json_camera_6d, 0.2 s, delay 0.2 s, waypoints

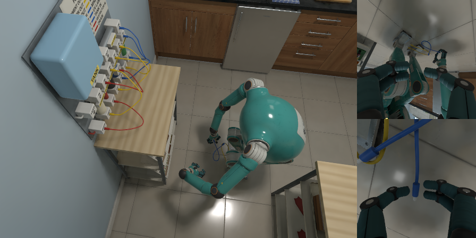R 345 217 2196, 14 52 84, -94 34 -5, 24, tips 0 -21 130, 12 20 130, -12 20 131. L 178 392 1780, 60 2 80, -60 -65 46, 26, tips 0 22 129, 12 -21 130, -12 -21 130. Base. Camera 2109, 0 -48 -88
{"right": {"position": [0.345, 0.217, 2.196], "rotation": [0.313, 0.786, -0.533, -0.939, 0.339, -0.051], "gripper": 0.024, "thumb": [0.000, -0.021, 0.130], "index": [0.012, 0.020, 0.130], "middle": [-0.012, 0.020, 0.131]}, "left": {"position": [0.178, 0.392, 1.780], "rotation": [-0.530, 0.757, 0.381, -0.598, -0.653, 0.464], "gripper": 0.026, "thumb": [0.000, 0.022, 0.129], "index": [0.012, -0.021, 0.130], "middle": [-0.012, -0.021, 0.130]}, "base": [0.000, 0.000, 0.000]}

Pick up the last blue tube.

{"right": {"position": [0.345, 0.216, 2.196], "rotation": [0.315, 0.786, -0.532, -0.939, 0.340, -0.053], "gripper": 0.015, "thumb": [0.000, -0.016, 0.130], "index": [0.012, 0.015, 0.131], "middle": [-0.012, 0.014, 0.131]}, "left": {"position": [0.177, 0.392, 1.780], "rotation": [-0.532, 0.757, 0.379, -0.597, -0.653, 0.466], "gripper": 0.026, "thumb": [0.000, 0.022, 0.129], "index": [0.012, -0.021, 0.131], "middle": [-0.012, -0.021, 0.130]}, "base": [0.001, 0.000, 0.000]}
